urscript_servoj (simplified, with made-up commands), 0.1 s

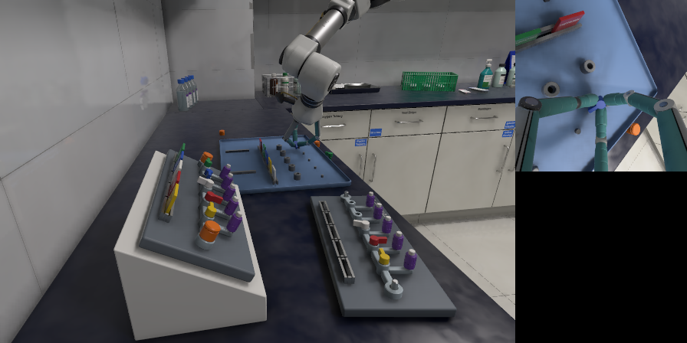R joints 93 75 -123 95 -124 88 17, 353 -630 32, -19 -62 -76, -94 -10 32, 7, tips 0 -10 198, 8 5 198, -8 5 198. Torso joints 441. Base. Camera 883 165 326, -41 -83 -38, -89 45 -2
servoj([1.6154, 1.3175, -2.1421, 1.6639, -2.1608, 1.5285, 0.3041])
rq_move(245)
set_thumb([0.000, -0.010, 0.198])
set_index([0.008, 0.005, 0.198])
set_middle([-0.008, 0.005, 0.198])
set_torso([0.441])
set_base([0.000, 0.000, 0.0000])

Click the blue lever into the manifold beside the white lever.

servoj([1.6554, 1.3486, -2.1227, 1.6969, -2.1622, 1.5791, 0.2728])
rq_move(225)
set_thumb([0.000, 0.009, 0.190])
set_index([-0.018, -0.011, 0.184])
set_middle([0.018, -0.010, 0.185])
set_base([0.000, 0.000, 0.0001])
